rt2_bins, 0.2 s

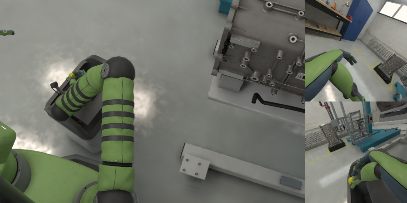R 544 145 547, 47 53 -71, 75 -66 0, 18, tips 14 23 147, 23 56 144, 6 56 144. L 571 405 805, 79 -39 -47, -43 -90 2, 118, tips 15 27 141, 23 -110 144, 6 -110 144. Camera -130 -413 2358, 35 11 -93, 31 -95 0

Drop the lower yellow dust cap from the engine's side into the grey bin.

0 128 128 127 128 128 128 248 128 128 128 128 128 128 128 128 128 128 128 128 128 128 128 0 128 128 128 128 128 128 128 128 128
